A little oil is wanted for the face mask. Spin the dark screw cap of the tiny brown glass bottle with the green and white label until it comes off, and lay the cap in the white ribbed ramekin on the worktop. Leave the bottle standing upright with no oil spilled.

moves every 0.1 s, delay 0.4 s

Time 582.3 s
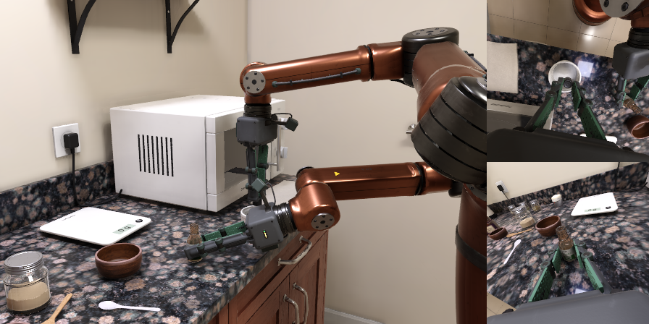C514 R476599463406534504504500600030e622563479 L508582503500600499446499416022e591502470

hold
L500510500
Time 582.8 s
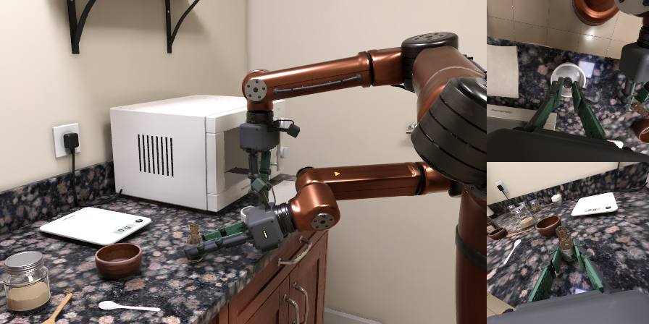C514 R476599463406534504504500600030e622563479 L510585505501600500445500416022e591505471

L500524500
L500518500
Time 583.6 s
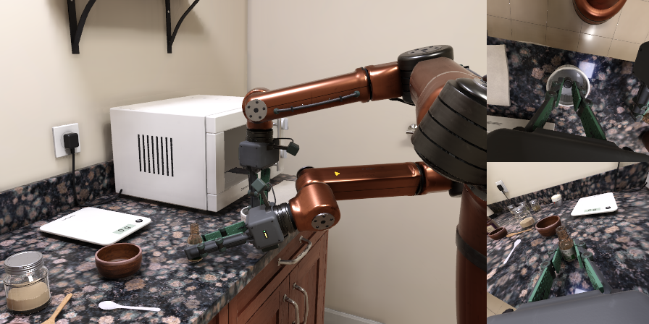C514 R476599463406534504504500600030e622563479 L509596505500600500445500416022e590511472

L501507500500500500510
hold
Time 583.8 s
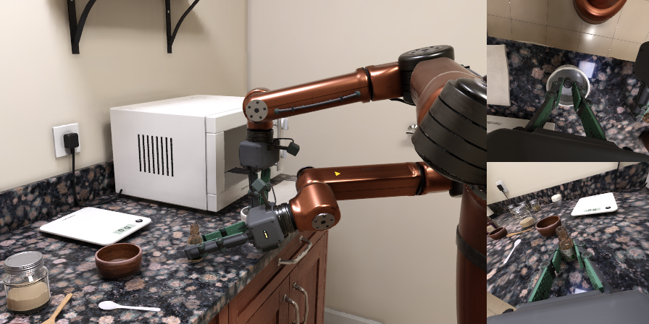C514 R476599463406534504504500600030e622563479 L509596505500600500445500416022e591511472

hold
hold
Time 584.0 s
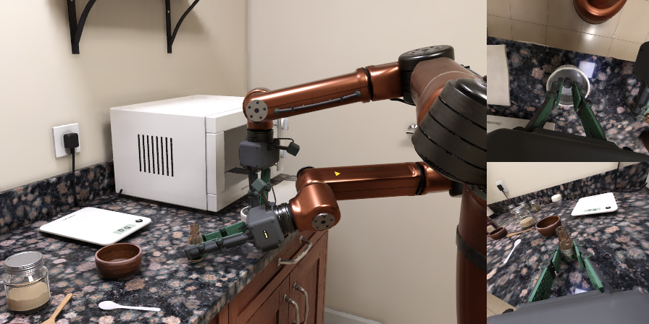C514 R476599463406534504504500600030e622563479 L509596505500600500445500416022e591511472

hold
R505498500 L500498498
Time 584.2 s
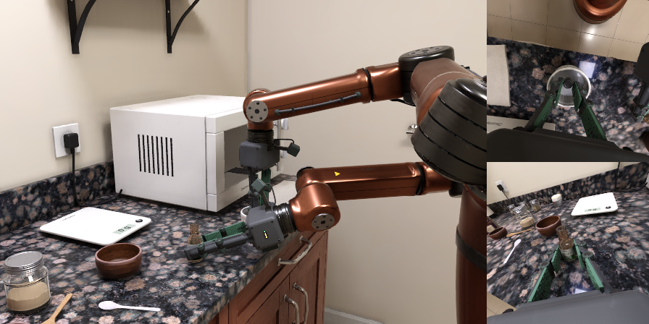C514 R476599463406534504504500600036e622563479 L510596505500600500445500416027e591511472

R512495499 L500488498e499490499
R523491499 L499471500
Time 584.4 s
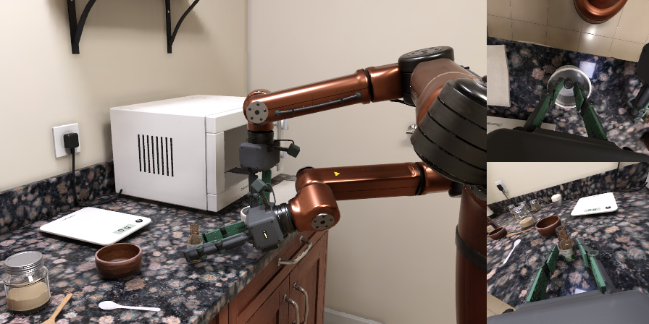C514 R476599463406534504504500600052e622563479 L510597505500600500445500416031e591511472

R534487498e531513518 L500457500
R543482498e538513521 L500447500
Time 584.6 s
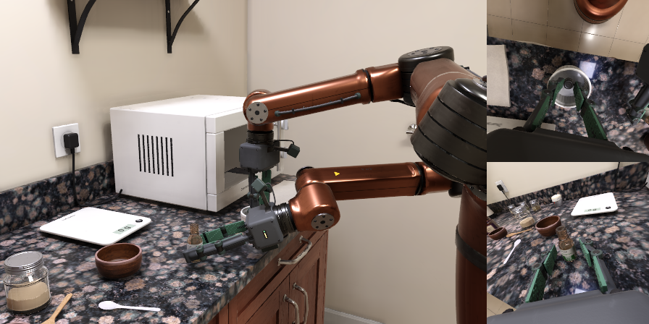C514 R475599463406534504504500600056e622563479 L510597505500600500445500416031e591511472

R548479497e541511522 L501440500
R546478497e539509520 L500441500
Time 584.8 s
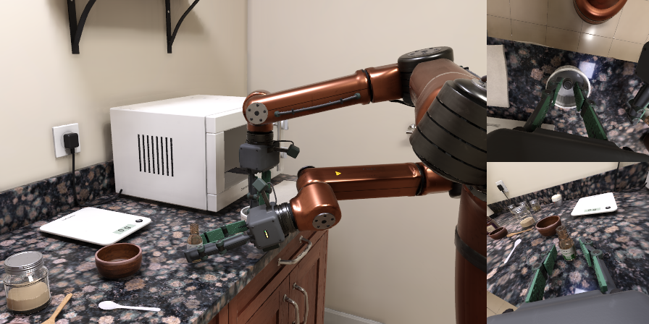C514 R477599463406534504504500600056e624564480 L510596504500600500445500416032e591511472

R540479497e533505517 L500449499
R529485498e523502512 L500463499
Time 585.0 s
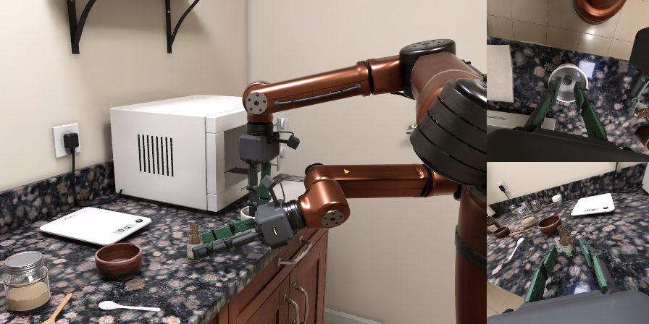C514 R482597463406534504504500600056e628566483 L509590505500600500445500416032e591507471

R515491499e512499507 L500480499
L500492500
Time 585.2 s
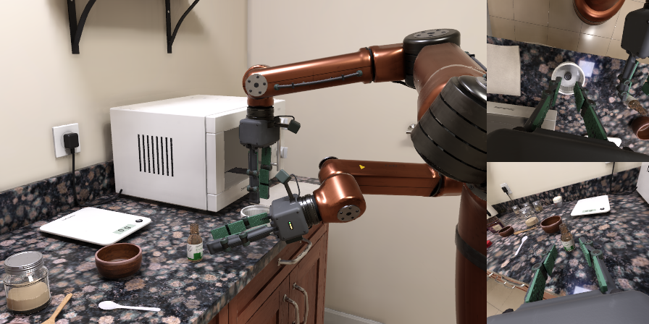C514 R490593462406534504504500600056e635569486 L509580505500600500445500416032e592501470

R501499499
hold
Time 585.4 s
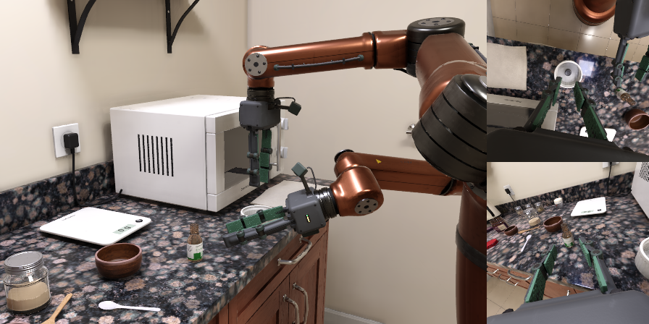C514 R497590462406534504504500600056e642570490 L510570505500600500445500416032e592497469

hold
hold
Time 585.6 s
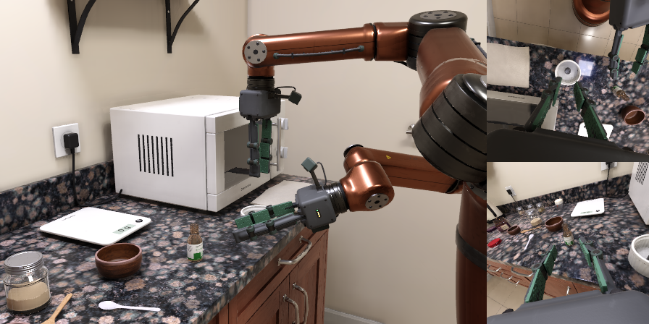C514 R501588462406534504504500600056e645570491 L510565504500600500445500416032e591494468

hold
hold
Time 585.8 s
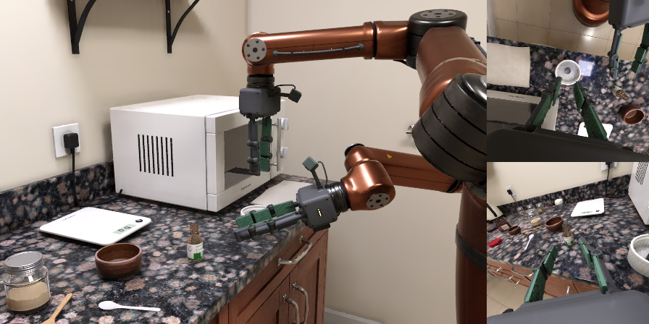C514 R501587462406534504504500600056e645570491 L509565505500600500445500416032e591494468

hold
hold
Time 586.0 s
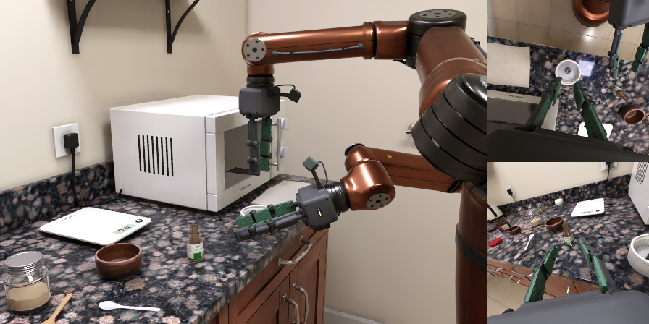C514 R501587462406534504504500600056e645570491 L509565505500600500445500416032e591494468

hold
hold
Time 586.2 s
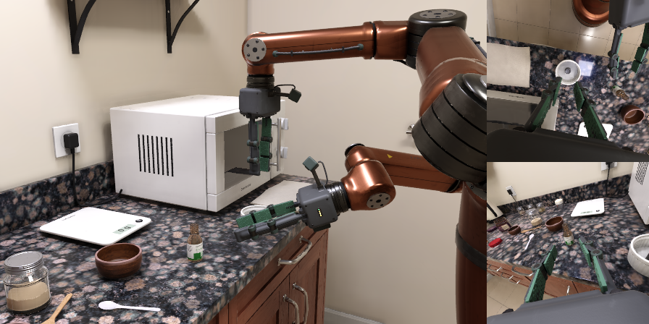C514 R501587462406534504504500600056e645570491 L509565505500600500445500416032e591494468

hold
hold
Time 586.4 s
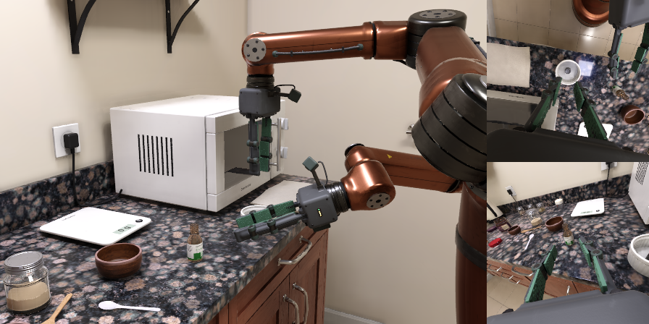C514 R501587462406534504504500600056e645570491 L509565505500600500445500416032e591494468

hold
hold
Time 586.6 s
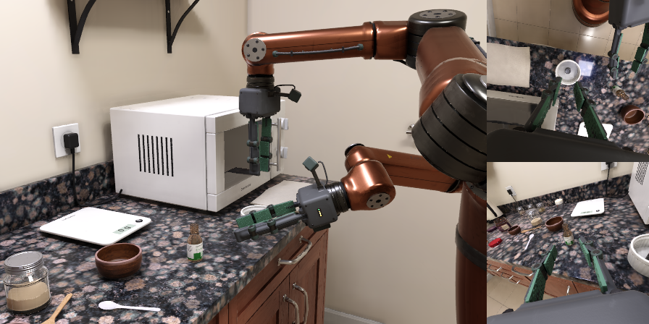C514 R501587462406534504504500600056e645570491 L509565505500600500445500416032e591494468

done
